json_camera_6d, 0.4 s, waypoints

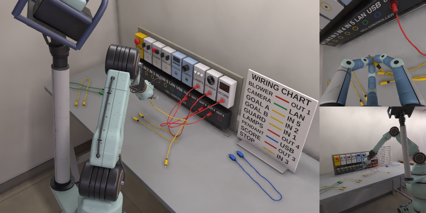R -42 -54 1637, 29 23 93, -5 97 -22, 6, tips 0 -9 144, 12 4 145, -11 4 145. Base. Camera 1044, -1 -81 -59
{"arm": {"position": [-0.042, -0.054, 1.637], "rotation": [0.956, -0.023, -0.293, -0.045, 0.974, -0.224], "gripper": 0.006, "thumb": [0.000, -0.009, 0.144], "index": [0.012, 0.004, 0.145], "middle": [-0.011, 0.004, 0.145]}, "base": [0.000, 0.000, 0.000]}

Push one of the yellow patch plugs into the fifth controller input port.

{"arm": {"position": [-0.036, -0.070, 1.688], "rotation": [0.862, 0.149, -0.485, -0.229, 0.967, -0.109], "gripper": 0.000, "thumb": [0.000, -0.008, 0.144], "index": [0.004, 0.002, 0.141], "middle": [-0.003, 0.002, 0.141]}, "base": [0.000, 0.000, 0.000]}
